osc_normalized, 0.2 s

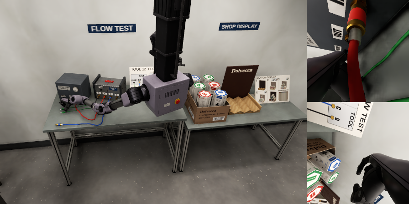R 302 -396 372, -33 -88 -35, 94 -25 -24, 13, tips 16 27 109, 23 66 110, 5 43 74, -11 40 66, -27 38 60. L 661 655 10, 11 61 -79, -98 -5 -18, 13, tips 16 -27 108, 23 -66 109, 5 -43 74, -11 -40 66, -27 -38 60. Base. Camera -1033 732 1191, 69 -42 -59, -50 -86 3

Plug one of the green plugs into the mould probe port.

[0.000, 0.000, 0.000, 0.000, 0.000, 0.000, 0.73, 0.000, 0.000, 0.000, 0.000, 0.000, 0.000, 0.000, 0.000, 0.000, 0.000, 0.000, 0.000, 0.000, 0.000, 0.000, 0.002, -0.002, -0.028, 0.000, 0.000, 0.000, 0.72, 0.000, 0.000, 0.000, 0.000, 0.000, 0.000, 0.000, 0.000, 0.000, 0.000, 0.000, 0.000, 0.000, 0.000, 0.000, 0.000, 0.000, 0.000]
